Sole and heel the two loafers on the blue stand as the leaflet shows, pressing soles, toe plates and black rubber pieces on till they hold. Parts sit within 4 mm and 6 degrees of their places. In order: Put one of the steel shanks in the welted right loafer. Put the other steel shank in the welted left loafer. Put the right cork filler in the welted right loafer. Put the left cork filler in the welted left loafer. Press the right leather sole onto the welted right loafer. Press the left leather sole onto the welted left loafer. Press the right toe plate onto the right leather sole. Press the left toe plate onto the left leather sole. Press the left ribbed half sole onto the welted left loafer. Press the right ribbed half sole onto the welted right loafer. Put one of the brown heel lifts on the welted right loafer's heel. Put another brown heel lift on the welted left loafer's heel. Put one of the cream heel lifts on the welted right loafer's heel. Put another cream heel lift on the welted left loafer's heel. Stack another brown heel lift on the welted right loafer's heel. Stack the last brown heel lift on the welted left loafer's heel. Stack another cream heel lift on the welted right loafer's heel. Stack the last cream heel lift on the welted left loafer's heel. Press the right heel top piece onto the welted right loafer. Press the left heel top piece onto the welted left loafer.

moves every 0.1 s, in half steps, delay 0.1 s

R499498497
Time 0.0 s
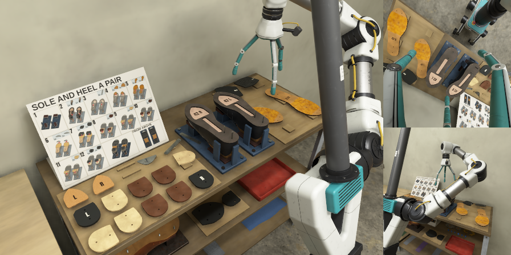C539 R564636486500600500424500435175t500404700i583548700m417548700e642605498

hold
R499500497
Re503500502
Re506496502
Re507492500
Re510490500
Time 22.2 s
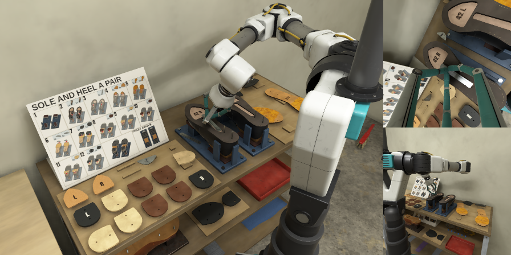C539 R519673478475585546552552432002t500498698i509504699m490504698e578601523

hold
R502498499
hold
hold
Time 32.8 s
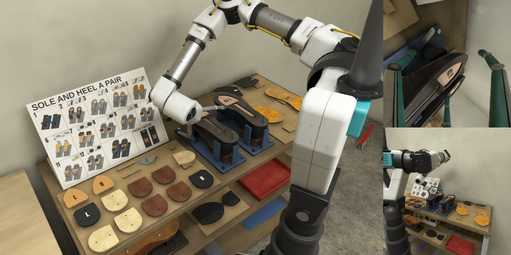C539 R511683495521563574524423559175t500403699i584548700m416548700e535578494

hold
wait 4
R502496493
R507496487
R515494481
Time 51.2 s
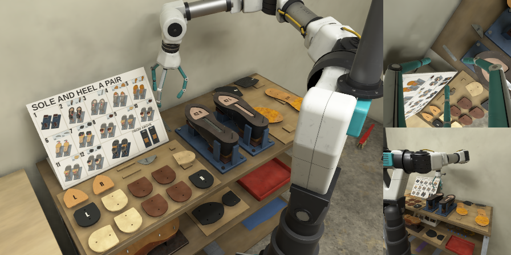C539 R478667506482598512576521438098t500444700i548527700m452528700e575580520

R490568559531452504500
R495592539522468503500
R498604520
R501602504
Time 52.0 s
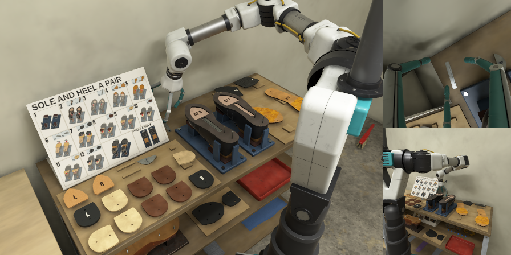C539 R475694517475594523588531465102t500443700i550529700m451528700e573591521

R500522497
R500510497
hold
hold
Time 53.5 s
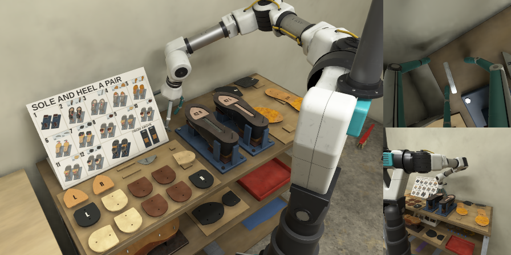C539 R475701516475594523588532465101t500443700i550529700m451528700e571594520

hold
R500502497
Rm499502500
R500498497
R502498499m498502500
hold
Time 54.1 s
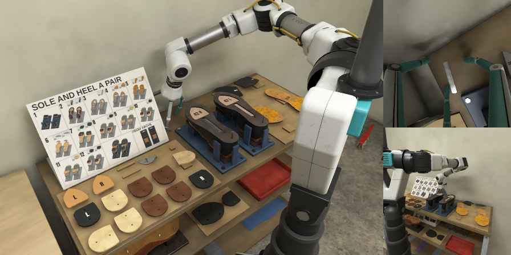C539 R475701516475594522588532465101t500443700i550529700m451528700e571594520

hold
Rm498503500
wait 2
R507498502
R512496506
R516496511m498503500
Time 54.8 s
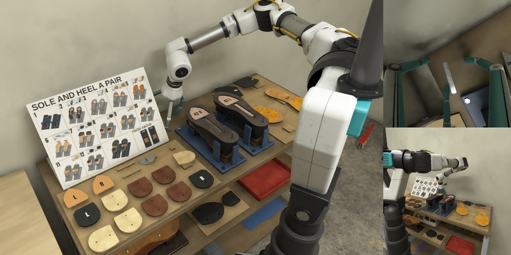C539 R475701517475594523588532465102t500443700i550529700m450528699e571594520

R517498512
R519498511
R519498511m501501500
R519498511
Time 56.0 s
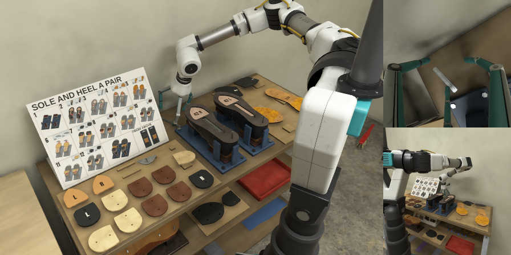C539 R484701523475594523588532465102t500443700i550529700m451530699e581593523

R496476495m499499501
R499478496
R500484497m499499500
R500492497
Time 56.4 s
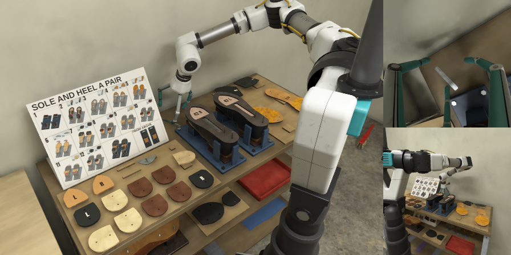C539 R483698523475594523588532465102t500443700i550529700m450529700e581592523

hold
hold
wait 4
R497500492497504500500t500505500i496497500m505498500
R494502489496506501500t500511500i491495500m510495500
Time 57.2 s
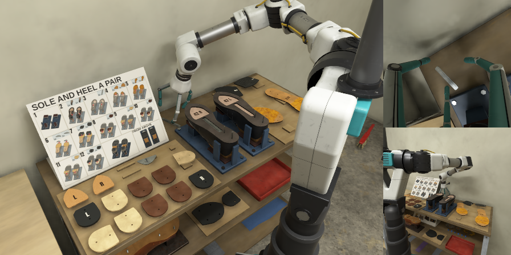C539 R483698523475594523588532464100t500444700i549528700m451528699e581592523

R492502486493510501500t500512500i490494500m511494500
R492502486491512502500t500512500i490494500m510494500
R492502486490514500500t500512500i490494500m510494500
R492504486490516500500t500512500i489494500m510494500
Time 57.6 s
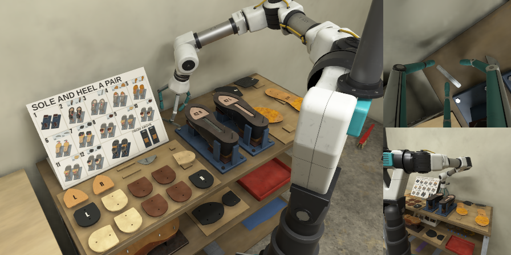C539 R482699521476595519585530457068t500461700i536521700m465520700e579594523

R492504486490516500500t500512500i489494500m510494500
R492504486490514500500t500513500i489494500m510494500
R493504488491514502500t500513500i489493500m511494500
R491506489493510501500t500506500i490494500m511494500
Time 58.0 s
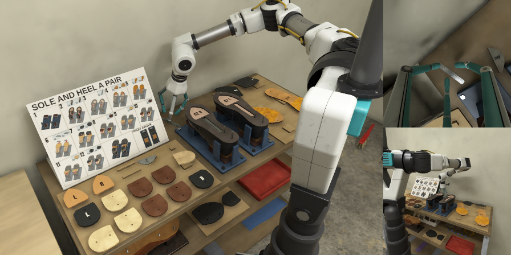C539 R480700519478596516581527449040t500475700i524514700m476514700e577595522

R493508488496508501500t500505500i495497500m504497500
R493508488t500502499i498499499
R494510492t500507498i493496497m505497498
R496508495t500501500i498499500m502499500
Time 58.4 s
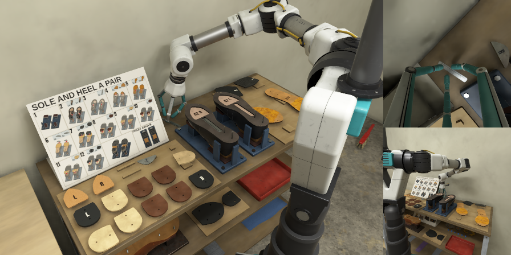C539 R479701517478597515579526444025t500482699i516509699m483510700e576596522

R498506497t500502500i496498499m504498499
Rt500498501i502502501m499501501
R500500497
hold
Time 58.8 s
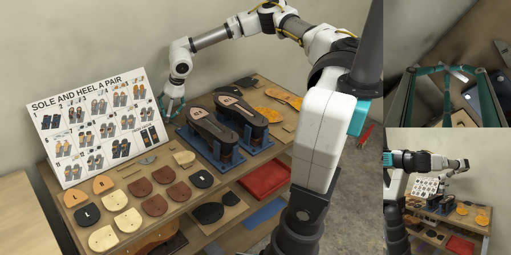C539 R478703517478596515579526444019t500484699i513508699m486508699e575597521

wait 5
R500498497
R502500499
R500504500
R500504500
R499504498
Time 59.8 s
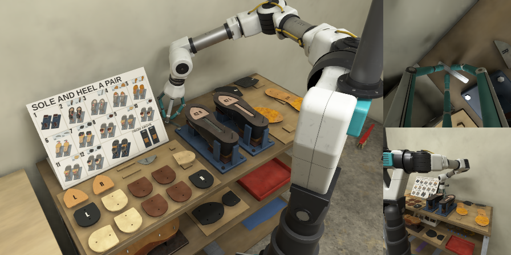C539 R478703517478596515579526444021t500483699i514509699m485509699e575597521

R499504498e493500498
hold
R500498497
hold
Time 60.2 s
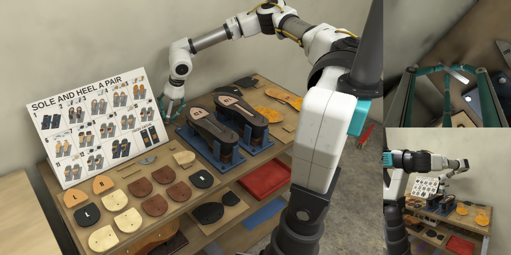C539 R478704517478596515579526444021t500483699i514509699m485508699e574597521

Ri501500500
Ri501500501
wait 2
R502498499t500501500i499499500m501499500
Rt500505500i496498500m504498500
hold
Rt500505500i496498500m504498500
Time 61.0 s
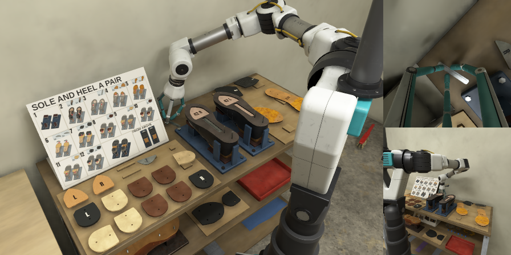C539 R478704517478596515579526444015t500486699i512507699m488507699e574597521

Rt500505500i496498500m504498500
Rt500505500i496498500m504498500
Rt500505500i499500500m500499500
Rt500505500i500501500m500500499
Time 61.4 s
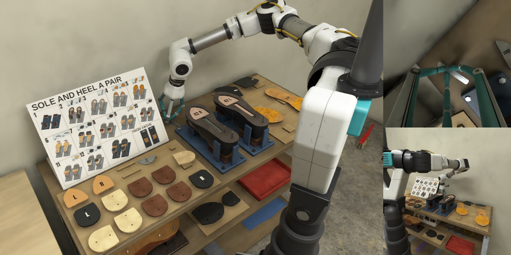C539 R478704517478596515579526444007t500492699i510505700m490505700e574597521

Rt500501500i496498499m504498499
R500498497t500504498i491495497m510495497
R500500497t500505497i488493496m513493496
R500502497i488495495m512495495
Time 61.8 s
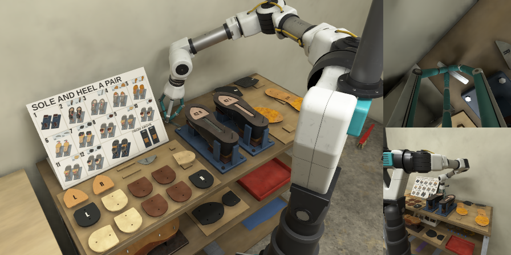C539 R478704517478596515579526444003t500497698i510503700m490503700e574597521

hold
R500502497
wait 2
R505474496
R508446494
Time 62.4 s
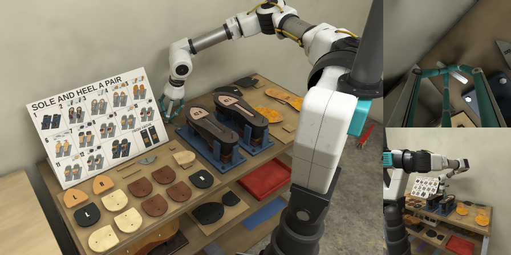C539 R478705517478596515579526444002t500498698i510502699m490502699e574597521

R507410492
R507390492
R504378495
R508376494
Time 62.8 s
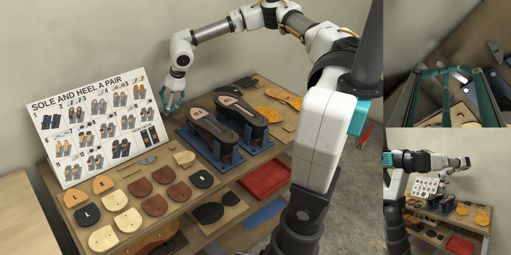C539 R479693517478596515579527444002t500498698i510502699m490502699e578592522

R523380490
R543390487500502500500e551454506
R571410480502506499500e570460509
R593432476503510500500e586472509
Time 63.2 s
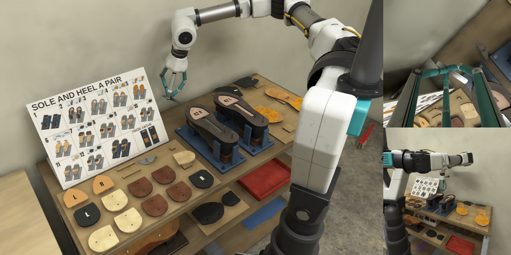C539 R484670516478596515578527444002t500498698i510502699m490502699e587581523

R608460469503514500500e596488509
R615478469502516503500e605502507
R618490469502516503500e606506503
R619494468504516502500
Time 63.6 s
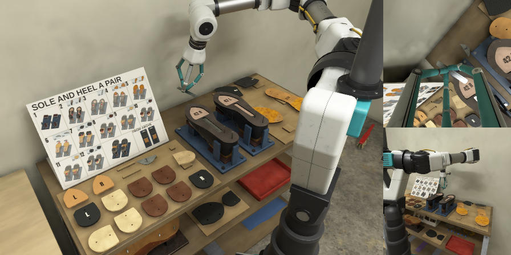C539 R502663511477596519573529438002t500498698i510502699m490502699e605580525

R619498468504516502500
R618498466504518502500
R619498468504518502500
R619498468502516503500
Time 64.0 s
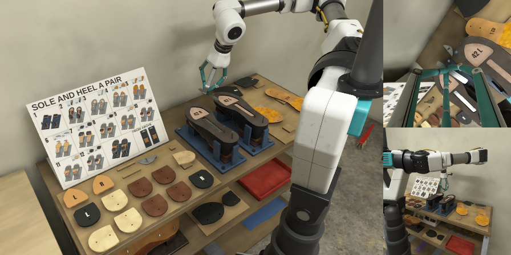C539 R523663507477594523566533432002t500498698i510502699m490502699e623584523

R619502468502516503500
R615506469502514503500
R602518471503512500500
R583530476503510500500
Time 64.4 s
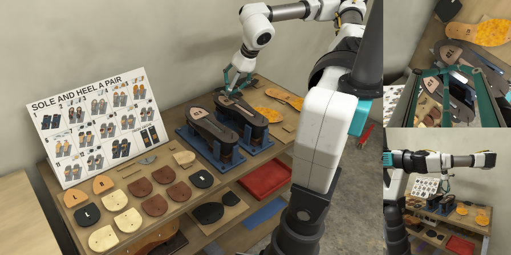C539 R544664502477593527558536427002t500498698i510502699m490502699e643592518

R551542483
R524544489
R506534495
hold
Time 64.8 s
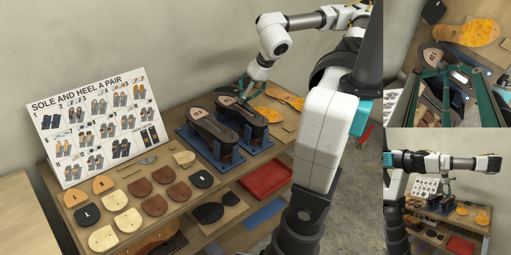C539 R552671500477593529555537425002t500498698i510502699m490502699e649595515

R500504497
hold
hold
hold
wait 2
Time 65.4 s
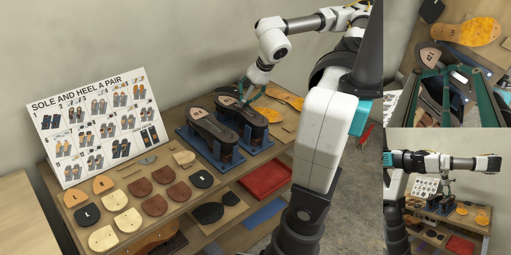C539 R553673500478593529556536425002t500498698i510502699m490502699e649595515

R499498496
hold
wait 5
R498500497502500499500
R498502497505500496500
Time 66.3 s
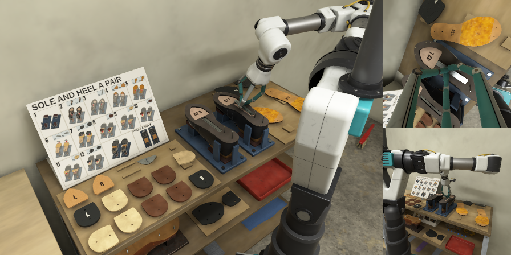C539 R552673500478593529556536425002t500498698i510502699m490502699e648595515

R498506497505500494500
R498506497
R500508497
R500508497
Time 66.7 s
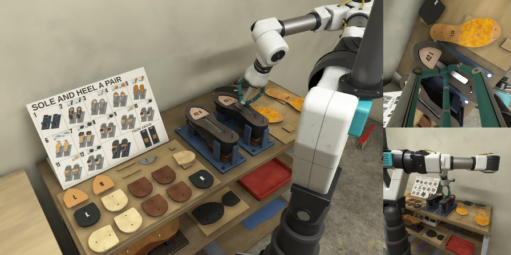C539 R552674500480593531557536426002t500498698i510502699m490502699e645594517

R502506496
R502500493
hold
R500498497m512497496
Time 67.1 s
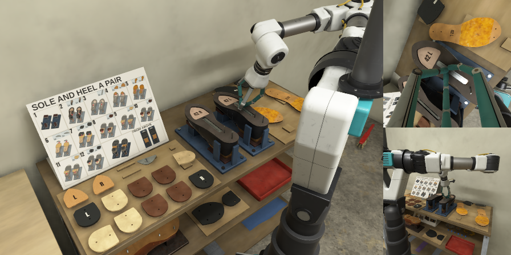C539 R552675500480593531557536426002t500498698i510502699m490502699e644594517

hold
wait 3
Ri488497496m511497496
Rt500497500i493500498m506500498
R500496497t500489501i501504499m499504499
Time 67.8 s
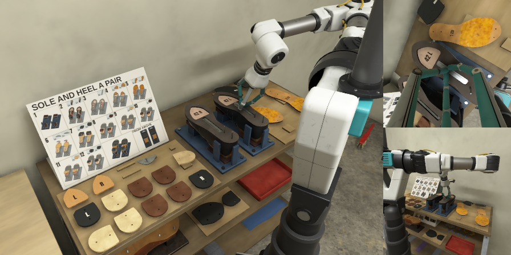C539 R552675500480593531557536426002t500498698i510502699m490502699e644594517

Rt500486502i505506500m495506500
Ri505506501m495506501
Ri505504501m495504501
R499498496i504503501m496504501
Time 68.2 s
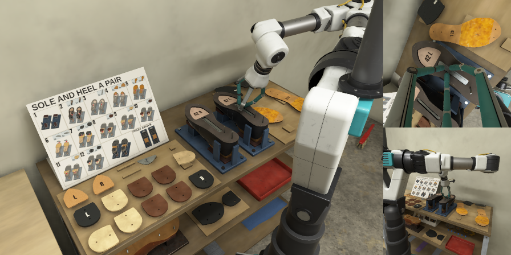C539 R552675500480593531557536426018t500484699i513507699m487507699e645594517

R501496494m496504501
R502490493i503503501
R504482492m497503502
R504478489i499500500m499501501
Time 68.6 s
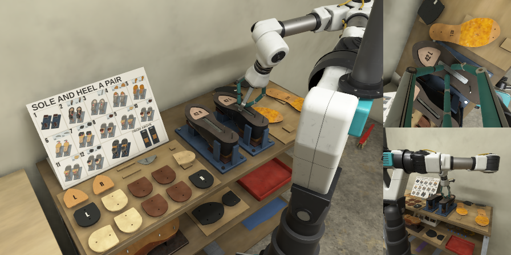C539 R553674499480593531557536426024t500484699i516510700m483510700e645594517

R503482490m501499500
R502488493m502498499
Ri499499500
hold
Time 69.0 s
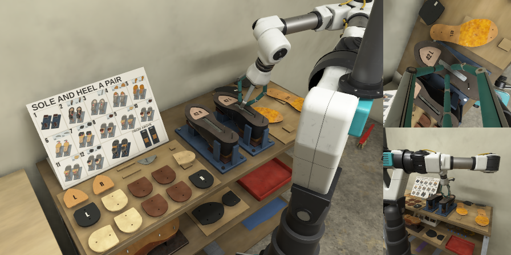C539 R553671499480593531557536426022t500484699i515509700m484509700e645594517

hold
R478494484500498497500t500496500i503502500m497501500
R452488471499494496500t500490500i508504500m492504500
R420482453498488494500t500485500i512507500m488507500
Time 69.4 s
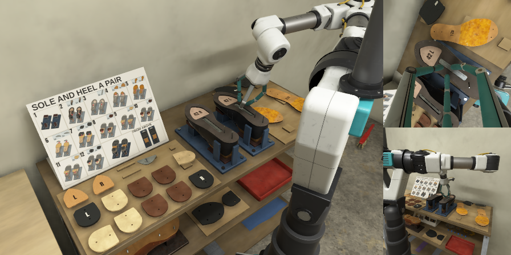C539 R550671497481593530558536427030t500479700i518511700m482510699e639592519

R400480441498484491500t500484500i515508500m486508500e343450539
R386480432497480490500t500486500i513507500m488507500e324444528
R377484426497476490500t500492500
R375490425496474488500
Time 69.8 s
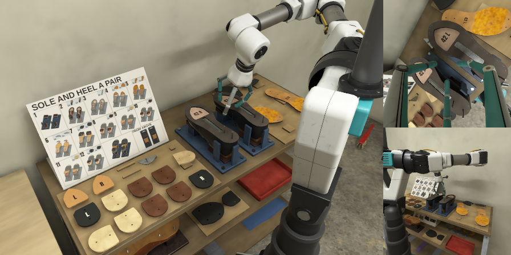C539 R532668486483595527568531433066t500460700i534519700m466519699e607582525

R375496425496472488500
R375504425493472488500
R375508425493470488500e361496469
R375512425493468488500e367502459
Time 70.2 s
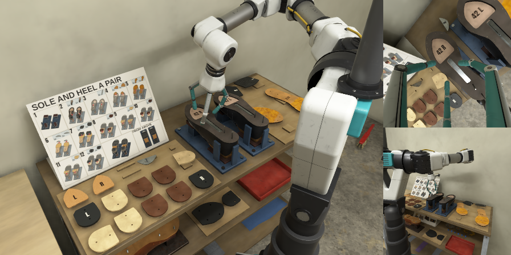C539 R513668475487597522579524443067t500460700i535520700m466520699e584579522

R375512425491468489500e373508452
R374514426493468491500e385516450
R375514428493468491500e390520444
R377516426491466492500e396524439
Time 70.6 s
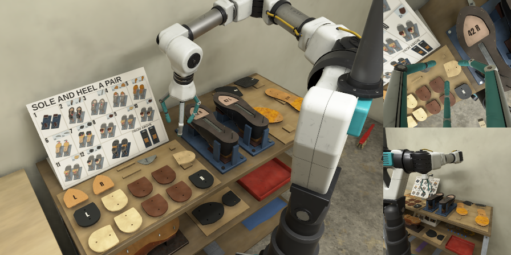C539 R488671461492599515591514461067t500460700i535520700m466520699e555581511

R377514426491466492500
R375514428491468492500
R375516428492470493500
R377516426492470493500
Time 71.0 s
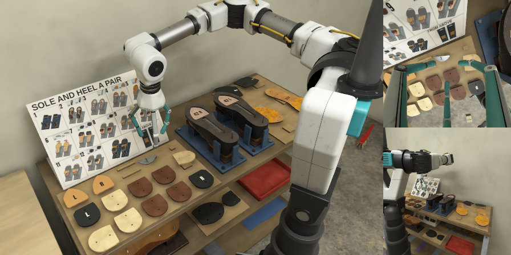C539 R466674448496600508597506478067t500460700i535520700m466520699e536586497

R377518426492472496500
R378520428492474496500
R382522430493476498500
R391524435493480498500
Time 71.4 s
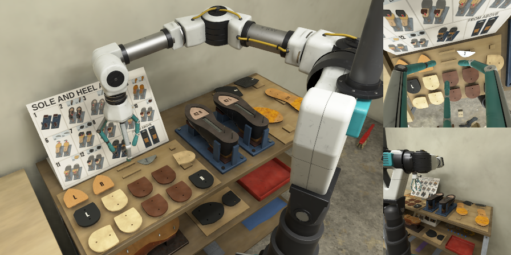C539 R445678435500600503600501494067t500460700i535520700m466520699e521593478

R405526443494484499500
R427530455
R450534468500494503500
R471526482
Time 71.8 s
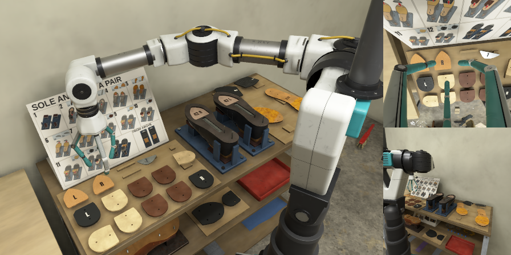C539 R431684427501600500600499502067t500460700i535520700m466520699e513599460

hold
hold
hold
hold
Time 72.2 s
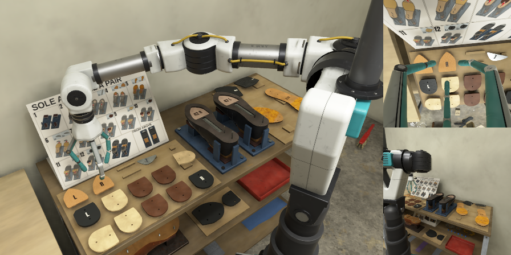C539 R429686426500600500600500503067t500460700i535520700m466520699e512601457

R500498497
R500502497t500503500i497499500m502499500
R503518498t500505500i495498500m504498500
R505538496500502500500t500501500i498499500m501499500
R506552495t500505499i493496498m507496499
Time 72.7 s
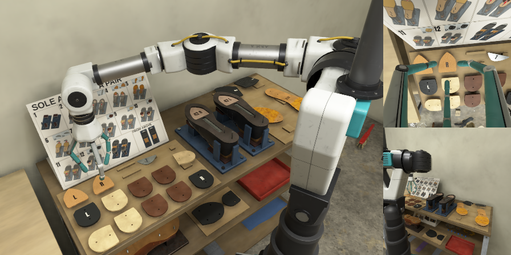C539 R429688426500600500600500502061t500463700i531518700m468518699e512602457

R506558495t500502500i499499500m502499500
R505550496t500504499i495497499m504498499
R503538498t500499501i502501501m498501501
R503522498t500499500
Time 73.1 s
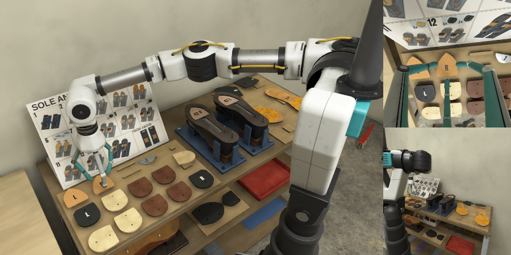C539 R430697425500600500600500502053t500467699i528516699m472516699e512607456

hold
R502504499
hold
hold
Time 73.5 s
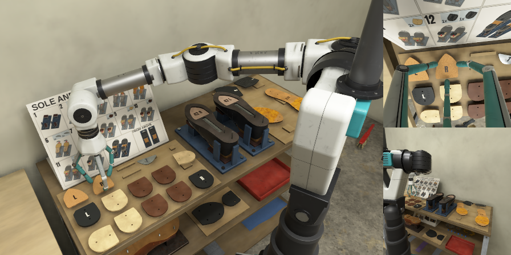C539 R430699426500600500600500502057t500465699i530517700m470517700e512608456

hold
hold
hold
hold
R503496498
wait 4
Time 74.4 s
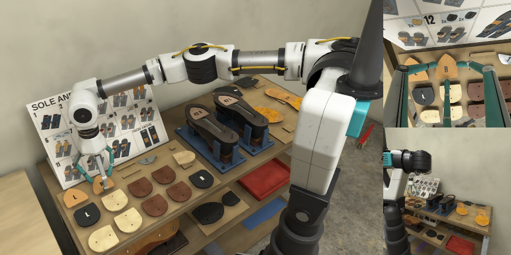C539 R430699426500600500600500502057t500465699i530517700m470517700e512608456

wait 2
R502500499
R502502499
R503504498
R503506498
hold
R500504497
